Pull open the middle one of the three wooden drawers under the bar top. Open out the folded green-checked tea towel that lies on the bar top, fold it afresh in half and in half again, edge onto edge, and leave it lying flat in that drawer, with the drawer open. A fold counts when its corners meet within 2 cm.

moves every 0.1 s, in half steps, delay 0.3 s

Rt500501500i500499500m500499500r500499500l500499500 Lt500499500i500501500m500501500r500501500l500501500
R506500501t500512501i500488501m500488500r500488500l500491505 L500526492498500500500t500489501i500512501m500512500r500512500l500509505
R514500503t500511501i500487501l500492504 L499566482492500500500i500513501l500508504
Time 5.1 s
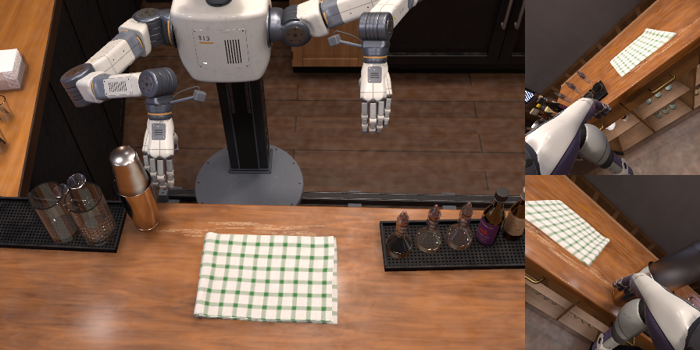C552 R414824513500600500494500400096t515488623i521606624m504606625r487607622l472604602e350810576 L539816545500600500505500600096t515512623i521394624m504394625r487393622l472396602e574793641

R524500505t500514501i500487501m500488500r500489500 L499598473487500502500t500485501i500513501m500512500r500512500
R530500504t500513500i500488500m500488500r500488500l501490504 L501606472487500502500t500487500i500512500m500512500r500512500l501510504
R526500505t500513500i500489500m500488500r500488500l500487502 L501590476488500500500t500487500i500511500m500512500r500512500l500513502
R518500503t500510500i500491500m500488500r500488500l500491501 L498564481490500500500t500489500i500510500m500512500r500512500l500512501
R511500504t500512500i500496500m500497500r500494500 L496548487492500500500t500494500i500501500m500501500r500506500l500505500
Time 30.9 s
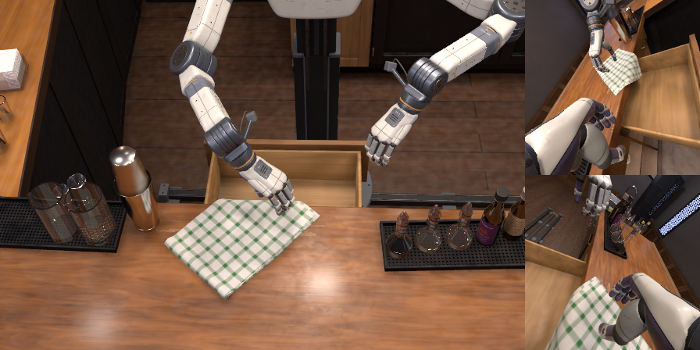C552 R479828489499600500591500459050t515514624i521579626m504579625r488580622l473582609e429792572 L547820517500600500580500559041t515482624i521425625m504425626r487424621l473422609e629776585

hold
R516512501500492500500t500505500i500497500m500499500r500497500l500497500
R546534503500480500500t501517498i500491499m500495499
R560558504500474498500t500507500i500496500m500498500 L502500500
R552574504498478498500t501519496i500489498m500493499
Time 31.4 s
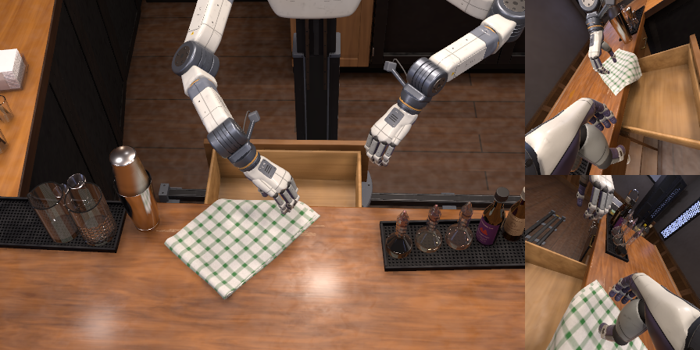C552 R481828489500600500592500461050t515514624i521579626m504579625r488580622l473582609e431792571 L547820517500600500580500560041t515482624i521425625m504425626r487424621l473422609e629777585

R532568502498486500500t499492501i500503500m500501500
R512544500
R500520500i500507501m500503501
R498514502
R500510500
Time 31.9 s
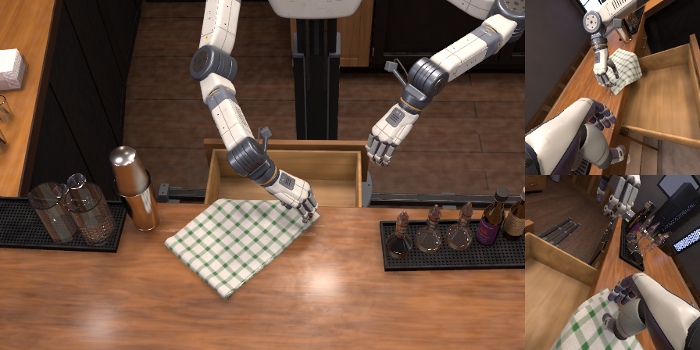C552 R492843490501600500597499477031t515527623i521571625m504574625r488577622l473579609e443794569 L547820517500600500580500560041t515482624i521425625m504425626r487424621l473422609e629776585

hold
hold
Rt501500500
hold
Ri500501500
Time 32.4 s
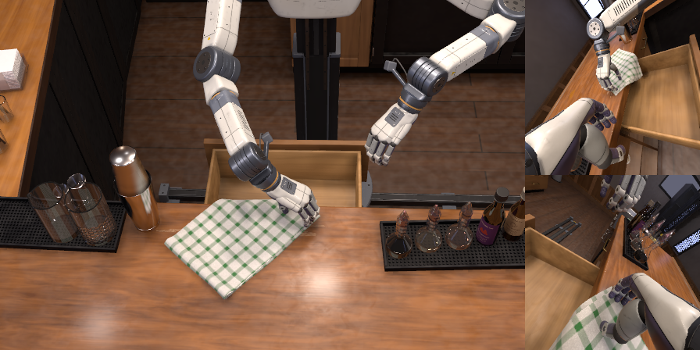C552 R492845490501600499597499477043t515518624i521575625m504576625r488577622l473579609e443795570 L547820517500600500580500560041t515482624i521425625m504425626r487424621l473422609e629776585

Rm500501500
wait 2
Rt500505500i500496500m500495500r500495500l500495500
hold
Rt500505500i500495500r500495500l500495500
R498504500t500504500i500495500m500495500r500495500l500495500
Rt500504500i500495500m500495500r500495500l500495500
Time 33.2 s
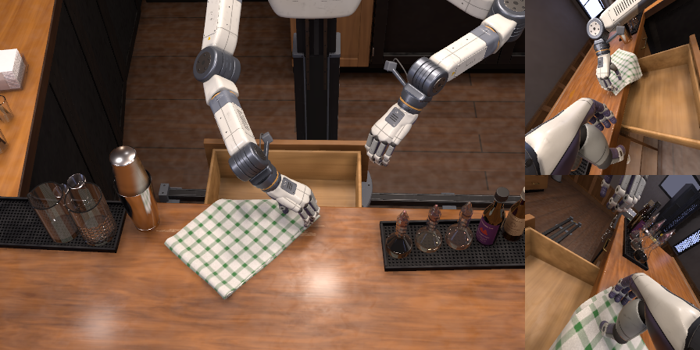C552 R492845490501600499597499477040t515519624i521574625m504574625r488575622l473576609e443795570 L547820517500600500580500560041t515482624i521425625m504425626r487424621l473422609e629776585

Rt500504500i500495500m500495500r500494500l500495500
Rt500505500i500495500m500495500r500494500l500495500
Rt500505500i500495500m500495500r500494500l500495500
Rt500505500i500495500m500495500r500494500l500495500
Rt500505500i500495500m500495500r500494500l500495500
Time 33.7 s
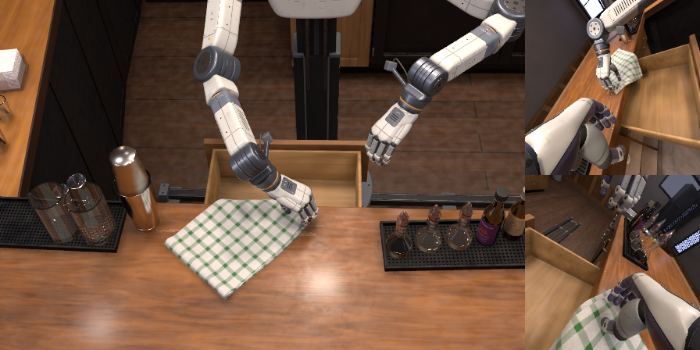C552 R492845490501600499597499477028t515525625i521567625m504567625r488567622l472569609e443795570 L547820517500600500580500560041t515482624i521425625m504425626r487424621l473422609e629776585

Rt500505500i500494500m500495500r500494500l500495500
Rt500506500i500494500m500495500r500494500l500495500
Rt500506500i500494500m500495500r500494500l500495500
R498504500502500500500t500507500i500493500m500495500r500494500l500495500
Rt500507499i500493499m500494499r500494500l500495500
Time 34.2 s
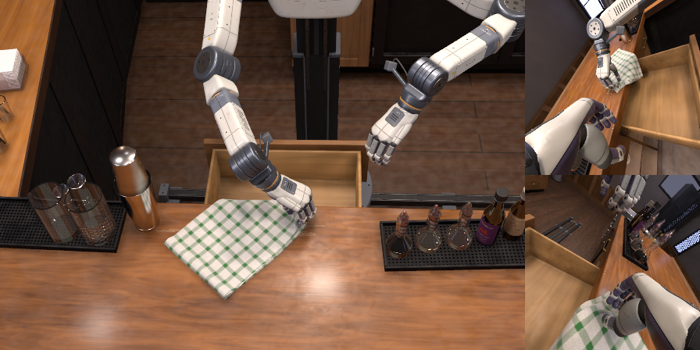C552 R492845490501600499597498477017t515530625i521561626m504562625r488558622l472562609e443795570 L547820517500600500580500560041t515482624i521425625m504425626r487424621l473422609e629776585

Rt500508499i500492499m500494499r500494499l500494500
Rt500507499i500493498m500494499l500494500
Rt500507499i500494498m500495500
Rt500503499m500494500r500499500
Rt500504499i500496499m500498499
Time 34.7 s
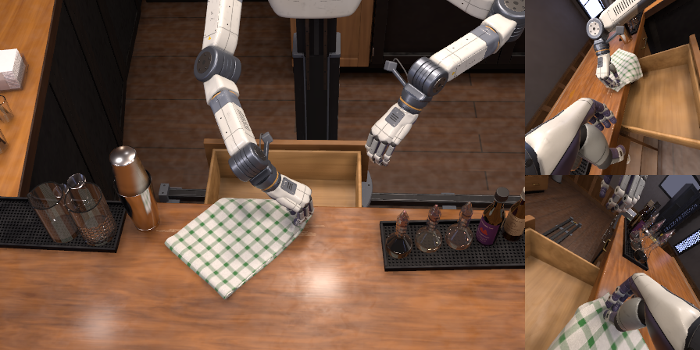C552 R492845490501600500597499477001t515537625i521553626m504554625r487548622l472553609e444795570 L547820517500600500580500560041t515482624i521425625m504425626r487424621l473422609e629776585

Rt501513496i499495498m500497498
Rt501521493i499491497m501496497
Rt502527489i499488495m501493496
hold
hold
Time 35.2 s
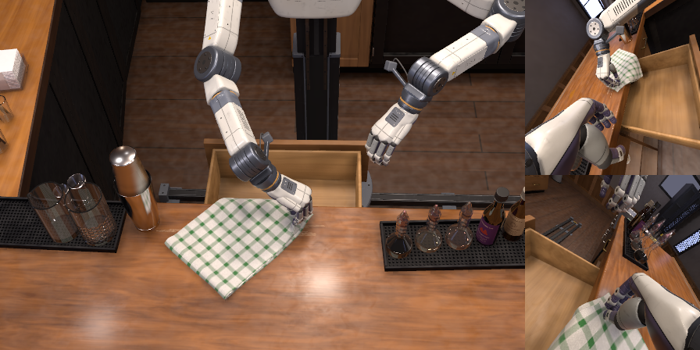C552 R492845490501600500597499478000t515537625i521551626m504552626r487547622l472549609e444795570 L547820517500600500580500560041t515482624i521425625m504425626r487424621l473422609e629776585

hold
hold
R498504502
hold
hold
R498504500
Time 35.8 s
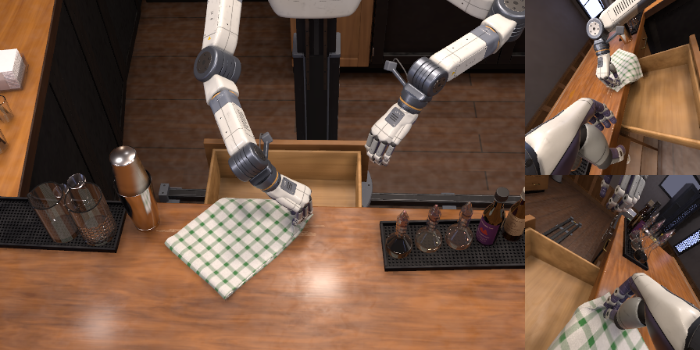C552 R492845490501600500597499477000t516538625i523550626m504553626r487547622l472549609e444795570 L547820517500600500580500560041t515482624i521425625m504425626r487424621l473422609e629776585

hold
R496504501
hold
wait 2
R496502499
hold
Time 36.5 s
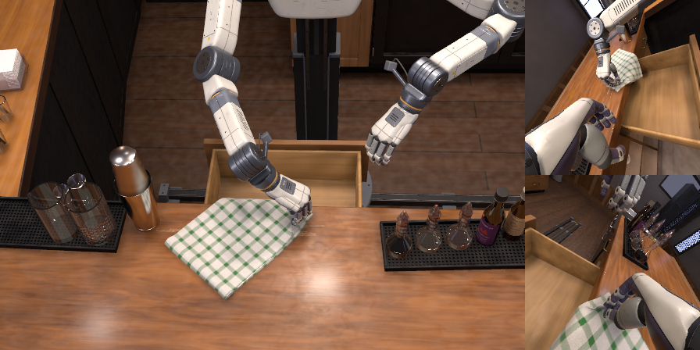C552 R492845490501600500597499478000t516538625i523550626m504553626r487547622l472549609e443795570 L547820517500600500580500560041t515482624i521425625m504425626r487424621l473422609e629776585

R496500499
hold
R498496500
R496488501
R494480501
R490476500
R485472501
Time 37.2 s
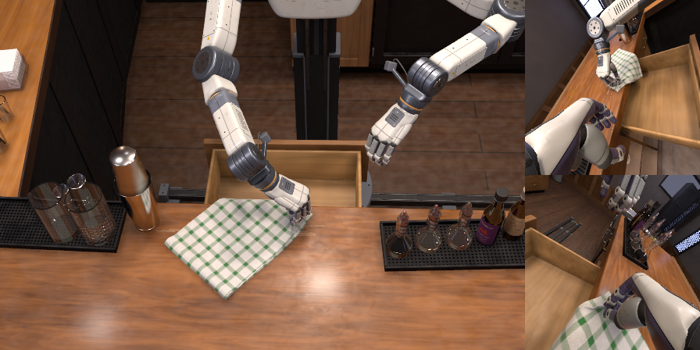C552 R491845490501600500597499477000t516538625i523550626m504553626r487547622l472549609e442795570 L547820517500600500580500560041t515482624i521425625m504425626r487424621l473422609e629777585

R477468502
R471468503
R467470504
R471478505
hold
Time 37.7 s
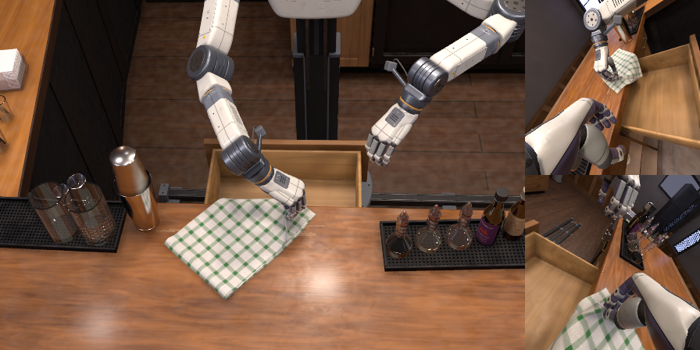C552 R487838491501600500597499477000t516538625i523550626m504553626r487547622l472549609e437793570 L547820517500600500580500560041t515482624i521425625m504425626r487424621l473422609e629776585

hold
hold
R500500498
hold
hold
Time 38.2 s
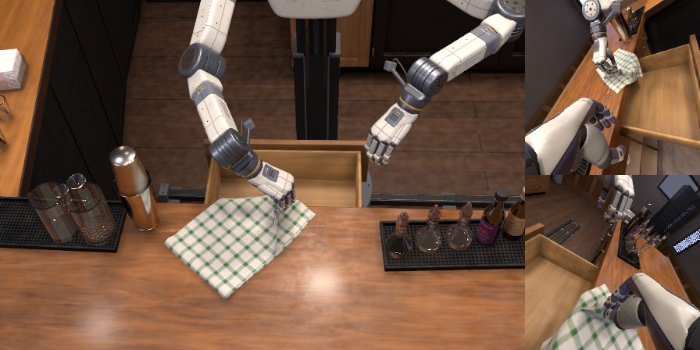C552 R482834492501600500597499477000t516538625i523550626m504553626r487547622l472549609e434793571 L547820517500600500580500560041t515482624i521425625m504425626r487424621l473422609e629776585

R481490502 L481504490
R462480505e466490506 L465510479500502500500
R444476505 L451514470500504500500
R436478506 L442514464500504500500
R427480508 L436514463500504500500
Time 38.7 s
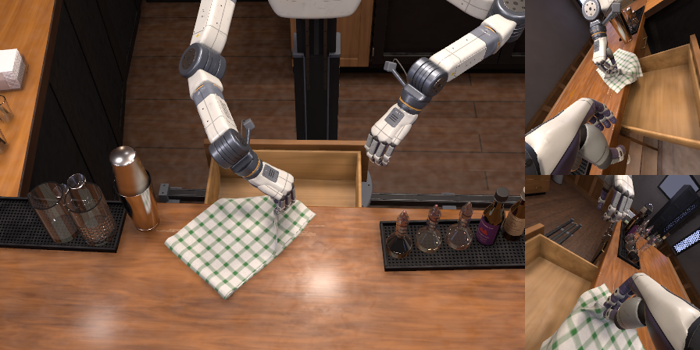C552 R480833492501600500597499477000t516538625i523550626m504553626r487547622l472549609e431792571 L545821516500600500580500560041t515482624i521425625m504425626r487424621l473422609e626777582

R425484508 L436516463500504500500
R425488508 L436516463500504500500
R431490509 L436516461498504500500
R440494507 L438516462498506500500
R450498505 L442516464
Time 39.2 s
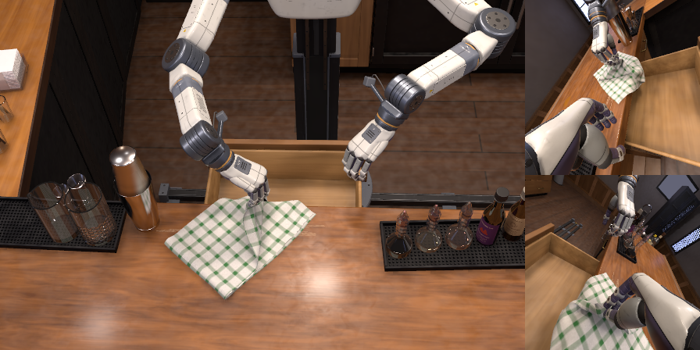C552 R462828494501600500597499477000t516538625i523550626m504553626r487547622l472549609e421790574 L529825507500600501582500557041t515482624i521425625m504425626r487424621l473422609e611781571

R469500502 L449514470500504500500e446500475
L458510476
L476506485
L493502495
hold
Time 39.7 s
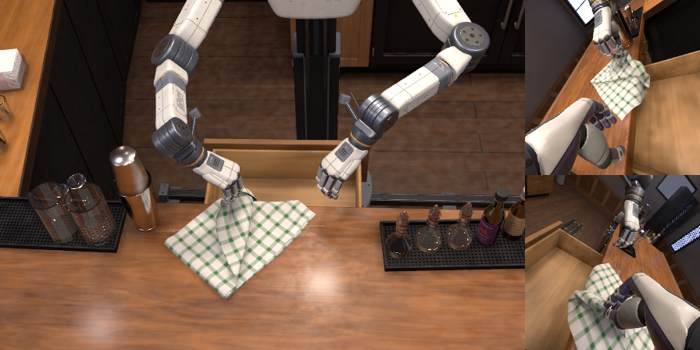C552 R450826495501600500597499477000t516538625i523550626m504553626r487547622l472549609e416790576 L514829498500600501585499553041t515482624i521425625m504425626r487424621l473422609e595782563

hold
hold
hold
hold
L466506487500510500500
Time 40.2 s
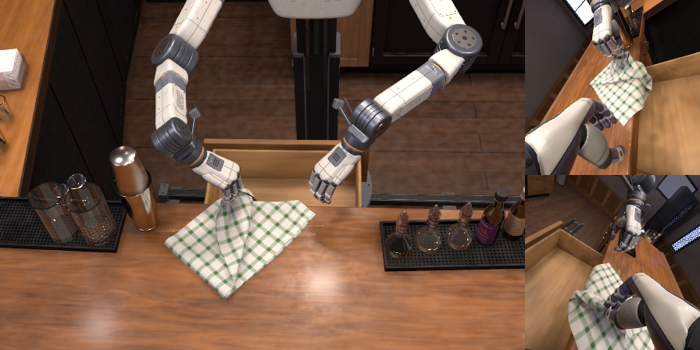C552 R450826495501600500597499477000t516538625i523550626m504553626r487547622l472549609e416790576 L512829497500600500585500553041t515482624i521425625m504425626r487424621l473422609e594782563

L432512473500518500500
L413524467500522500500
L421536466498520500500
L436556475498516500500
L454564483500512500500
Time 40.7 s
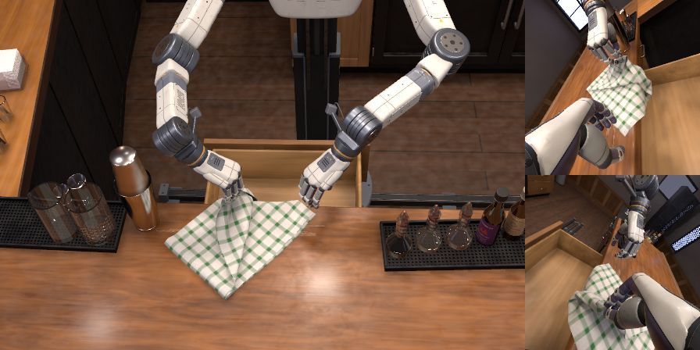C552 R450826495501600500597499477000t516538625i523550626m504553626r487547622l472549609e416790576 L501832493500600500590500544041t515482624i521425625m504425626r487424621l473422609e580783560

L479550492
L494530497
L502518498
L500512498
L498506500
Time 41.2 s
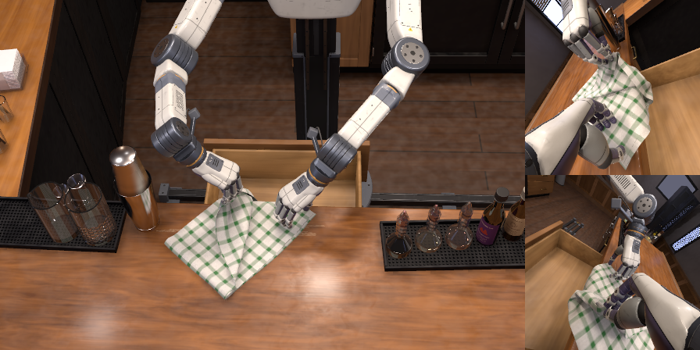C552 R450826495501600500597499477000t516538625i523550626m504553626r487547622l472549609e416790576 L491844489500600501593500536041t515482624i521425625m504425626r487424621l473422609e563787559

hold
L500502500
Lm501499499
hold
hold
hold
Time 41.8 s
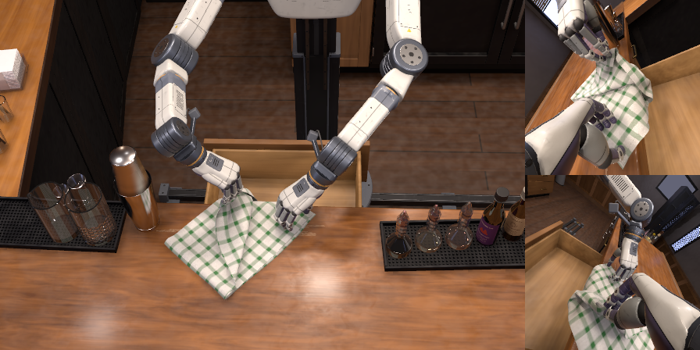C552 R450826495501600500597499477000t516538625i523550626m504553626r487547622l472549609e416790576 L491846489500600500593500536041t515482624i521425625m504425626r487424621l473422609e562788560

Lt499500501m500500501
Lt500495500i500505500m500504500r500504500l500506500
L500502500
Lt500494500i500505500m500505500r500504500
Li500505500m500504500r500504500l500505500
L498502500t500496500i500505500m500504500r500504500l500505500
Lt500495500i500505500m500505500r500504500l500505500
Lt500494500i500505500r500504500l500505500
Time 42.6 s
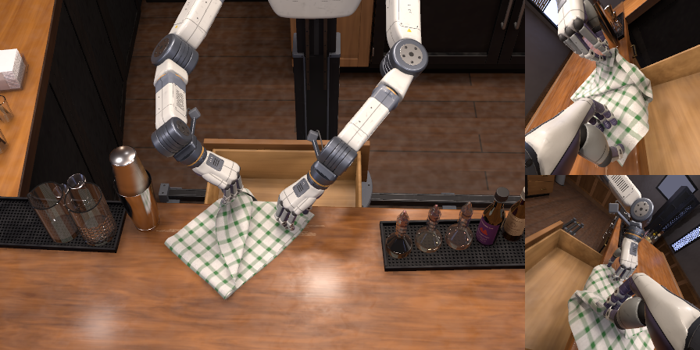C552 R450826495501600500597499477000t516538625i523550626m504553626r487547622l472549609e416790576 L491846489500600500593500536033t515478625i521430625m504429625r487428621l473428609e562788560

Lt500494500i500505500m499504500r500504500l500505500
Lt500494500i500505500m499505500r500504500l500505500
Lt500494499i500505500r500504500l500505500
Lt500493499i500506500m500505500r500504500l500505500
Lt500493499i500506499m500505500r500504500l500505500
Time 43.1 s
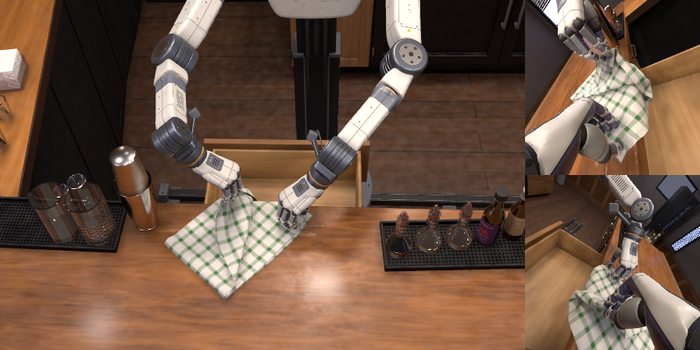C552 R450826495501600500597499477000t516538625i523550626m504553626r487547622l472549609e416790576 L491846489500600500593500536021t515473625i521438626m504435625r487435621l473436609e562788560

Li500506500m500505500r500504500l500505500
Lt500495500i500506500m500505500r500504500l500505500
Lt500495500i500506500m500505500r500504500l500505500
Lt500494500i500508498m500505500r500504500l500505500
Lt501493499m500506500r500504500l500505500
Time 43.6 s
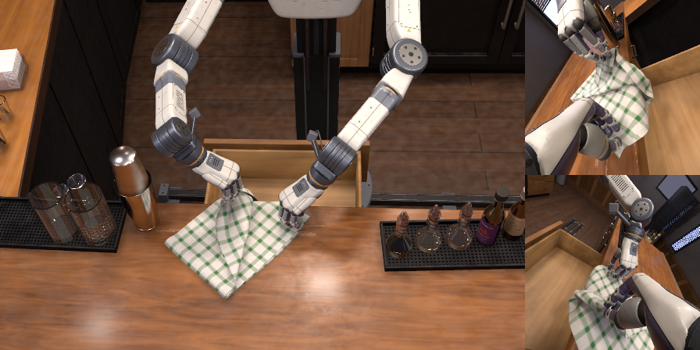C552 R450826495501600500597499477000t516538625i523550626m504553626r487547622l472549609e416790576 L491846489500600500593500536008t515467624i521445626m504442625r487440621l473443609e562788560

Lt500493500m500506500r500505500
Lt500492499m501507499r500505500
Lt501492497i499502499m501504498r500507500
Lt501483494i499507497m501507496
Lt502476490i498510495m501509495
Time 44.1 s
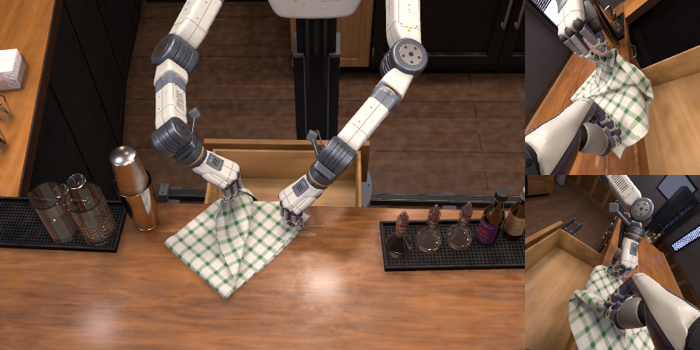C552 R450826495501600500597499477000t516538625i523550626m504553626r487547622l472549609e416790576 L490845489500600500593500536000t515463626i522452625m503448627r487448621l472451609e562788560

Lt502475490i498511495
hold
L500504500
Li501514494
L500504500
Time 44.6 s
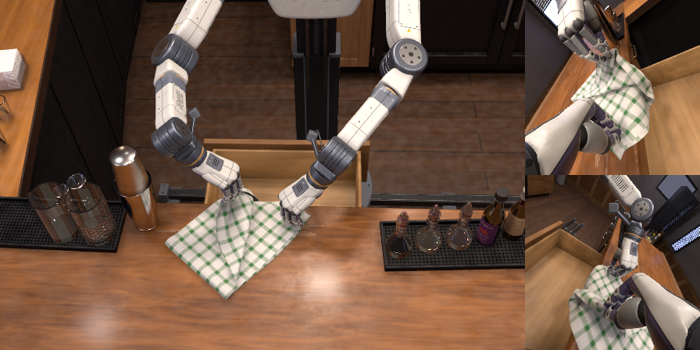C552 R450826495501600500597499477000t516538625i523550626m504553626r487547622l472549609e416790576 L490846489500600500593500536000t515459625i520451625m504449626r487454621l473451609e562788560

hold
L498504500
hold
L498502500
hold
L498500500
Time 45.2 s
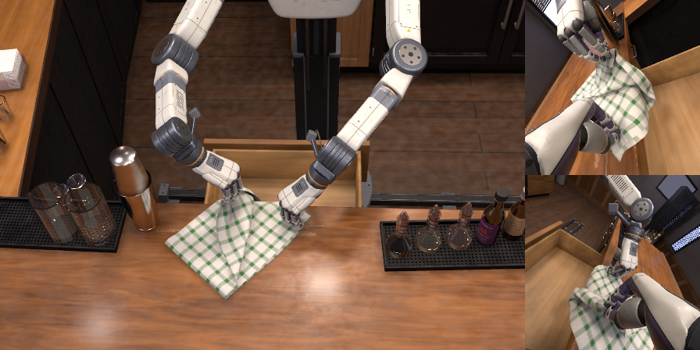C552 R450826495501600500597499477000t516538625i523550626m504553626r487547622l472549609e416790576 L490846489500600500593500536000t515459624i520451625m504449626r487454621l473451609e561788560

hold
L498500500
L500498500
L500494500
L500488500
L500480500
L500474500
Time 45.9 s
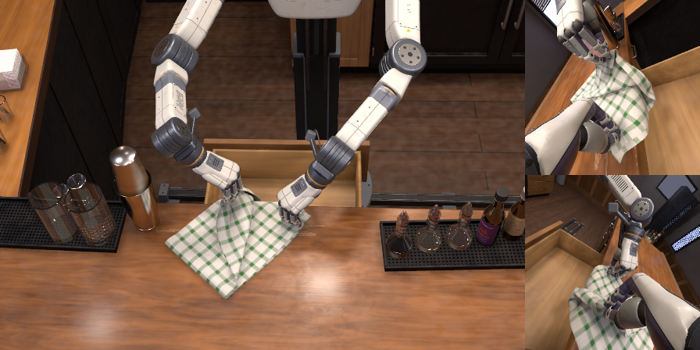C552 R450826495501600500597499477000t516538625i523550626m504553626r487547622l472549609e416790576 L490845489500600500593500536000t515459624i520451625m504449626r487454621l473451609e562788560

L502466500e513480494
L504452503e520474492
L511440504e528470491
L519434510
L526436513
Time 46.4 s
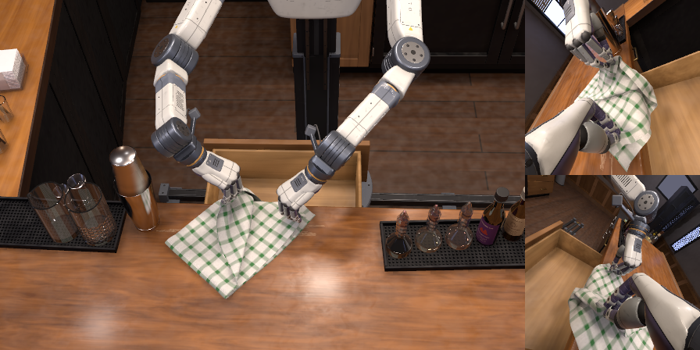C552 R450826495501600500597499477000t516538625i523550626m504553626r487547622l472549609e416790576 L490839489500600500593500536000t515459624i520451625m504449626r487454621l473451609e565784559

L530442516
L524458513
L511480506
hold
hold
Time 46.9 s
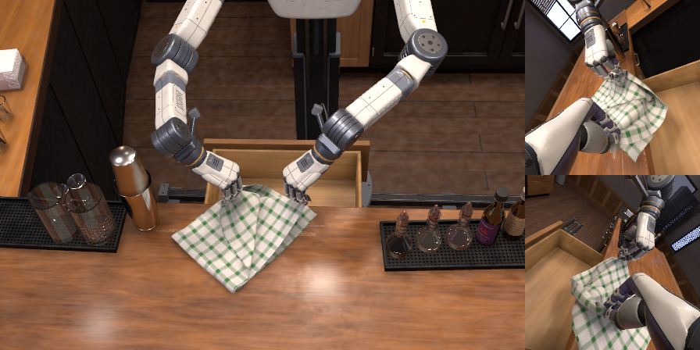C552 R450826495501600500597499477000t516538625i523550626m504553626r487547622l472549609e416790576 L495823492500600500593500536000t515459624i520451625m504449626r487454621l473451609e575778558

hold
hold
hold
hold
hold
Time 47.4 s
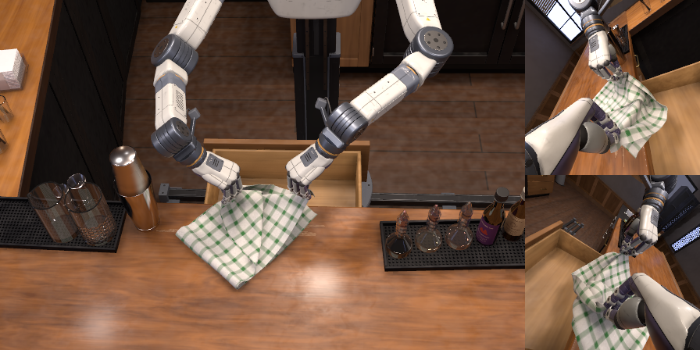C552 R450827495501600500597499477000t516538625i523550626m504553626r487547622l472549609e416790576 L496821492500600500593500536000t515459624i520451625m504449626r487454621l473451609e575778558

hold
hold
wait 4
Re515516499
Re527528499
R502500500e531530498
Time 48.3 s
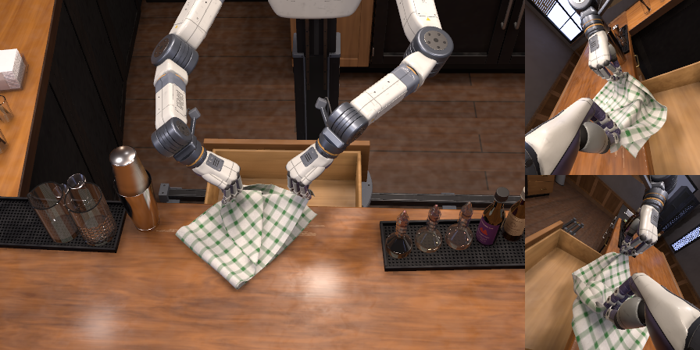C552 R450826495501600500597499477000t516538625i523550626m504553626r487547622l472549609e416790576 L496821492500600500593500536000t515459624i520451625m504449626r487454621l473451609e575778558

Re531524496
Re533522496
Re535520497
Re538518495
Re538514495
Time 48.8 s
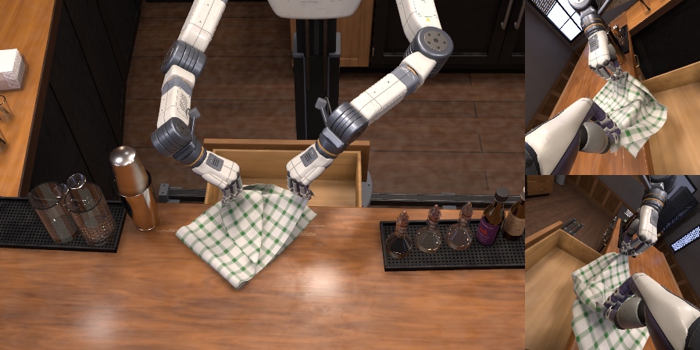C552 R450826495502600500597498477000t516538625i523550626m504553626r487547622l472549609e424796576 L496822492500600500593500536000t515459624i520451625m504449626r487454621l473451609e575778558

Re538510493
R500492500500502500500e532506494 L504494499
R498466498498508498500e507496495 L521470498499500504500
R495434495497514493500e482484497 L540440495497500507500
R493408495498518491500e479476494 L554420492496496511500
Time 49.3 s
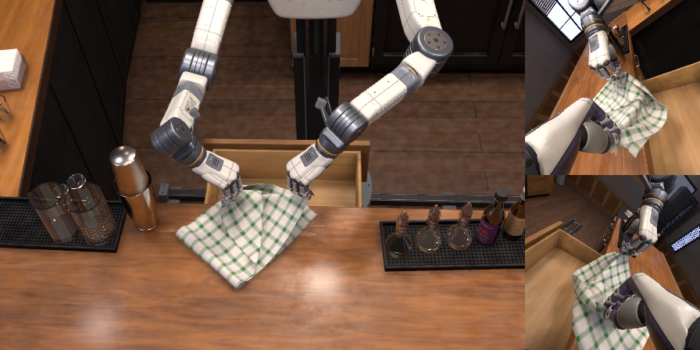C552 R450826495502600500597498477000t516538625i523550626m504553626r487547622l472549609e433800574 L496821492500600500593500536000t515459624i520451625m504449626r487454621l473451609e575778558

R493396495496520489500 L556410493496494511500
R493392493496522489500 L557404491495494513500
R490392490494522487500 L553400488493492515500e549464509
R488392489493524484500 L549402487493490515500
R487392491491524484500 L543398488493488515500
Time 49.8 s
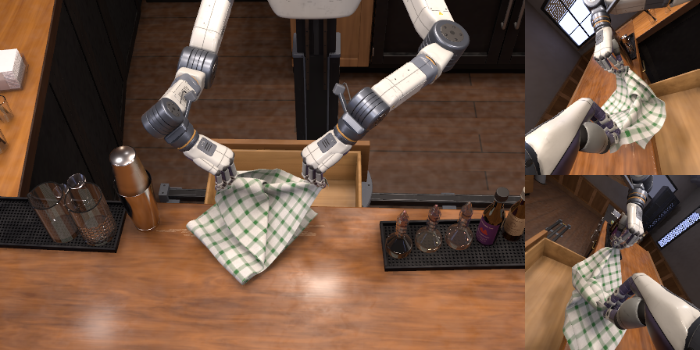C552 R449806494508600496593491464000t516538625i523550626m504553626r487547622l472549609e430794572 L507804490492600497592508538000t515459624i520451625m504449626r487454621l473451609e588772559

R487390491491524484500 L538400491493488515500
R485390491491524484500 L532396490491486517500
R483392491489526484500 L529396489488484518500e529470510
R483396491485526481500 L525398488486480520500e530470514
R481398492481526480500 L522400490484476521500e533472517
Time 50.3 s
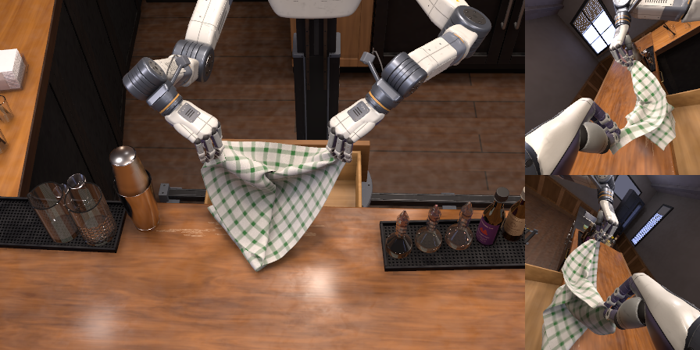C552 R446777491520597486581476446000t516538625i523550626m504553626r487547622l472549609e428784570 L518777487479597489586524546000t515459624i520451625m504449626r487454621l473451609e598764562

R481404492481526482500 L520406490484474521500
R481408492481526482500 L516406491482474521500
R481412490479526482500 L512410490482472521500
R484414489479526484500 L511410488482472519500
R486410487479524484500 L511408484482472517500
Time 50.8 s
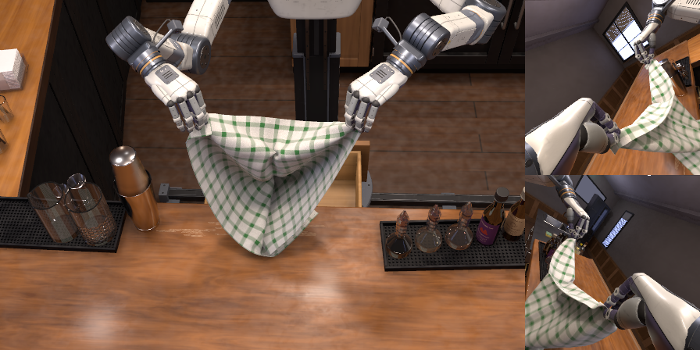C552 R442750488530589467561455434000t516538625i523550626m504553626r487547622l472549609e427778568 L524751483466589471569545557000t515459624i520451625m504449626r487454621l473451609e605757565

R487404483478524486500 L510404480481474517500
R488400477478526488500 L508400477479474516500e490460500
R489398471480524490500 L505398473479476512500e476454495
R490400466480522490500 L506398467482478511500e467454494
R491402460479522492500e524434492 L504402458482478511500e455456489
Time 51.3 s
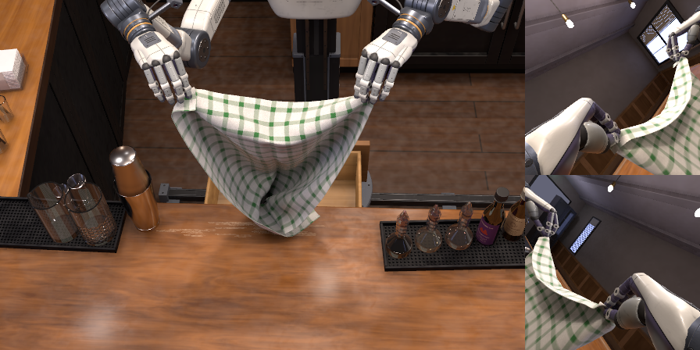C552 R438726483532576444538435434000t516539625i523550626m504553626r487547622l472549609e428770567 L527726478462577448545564562000t515459624i520451625m504449626r487454621l473451609e605749566

R491408451481522492500e532432494 L502408449480478510500e447456490
R494416438479524494500 L500418437480476508500
R496428426479526494500 L500428427480474506500
R498450416480524496500 L496450418482476507500
R498474416484520497500 L494474415485480505500
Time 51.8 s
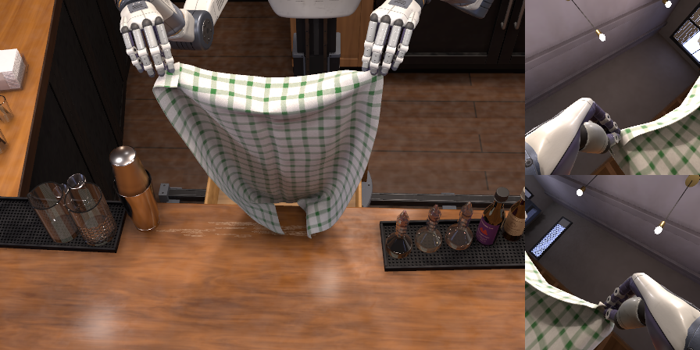C552 R435702474526564428521423440000t516539625i523550626m504553626r487547622l472549609e433756565 L528702469466564431527577558000t515459624i520451625m504449626r487454621l473451609e596739564

R498490428490516498500 L493490429487484502500
R498496447492512500500 L496496446492490500500
R503500466494508501500 L499498463494492501500
R505502485 L499498482
R503500496
